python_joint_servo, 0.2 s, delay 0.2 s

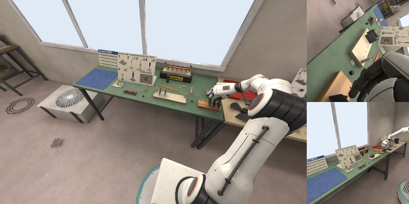R joints 20 40 74 21 84 -162, 734 -86 101, 36 2 -93, -6 100 0, 14, tips 21 49 176, 34 84 178, 9 84 178, -15 57 94, -31 55 84. Torso joints 434. Base. Head 20 48. Camera 17 182 718, 63 23 -75, 34 -94 0
arm.servo_j([0.352, 0.702, 1.298, 0.365, 1.463, -2.833])
arm.gripper.move(0.014)
arm.move_thumb(0.021, 0.049, 0.176)
arm.move_index(0.034, 0.084, 0.178)
arm.move_middle(0.009, 0.084, 0.178)
arm.move_ring(-0.015, 0.057, 0.094)
arm.move_little(-0.031, 0.055, 0.084)
torso.move(0.434)
base.move(0.000, 0.000, 0.000)
head.move(0.347, 0.839)

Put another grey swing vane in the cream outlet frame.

arm.servo_j([0.349, 0.723, 1.323, 0.395, 1.418, -2.851])
arm.gripper.move(0.013)
arm.move_ring(-0.014, 0.057, 0.094)
arm.move_little(-0.030, 0.055, 0.084)
head.move(0.344, 0.839)
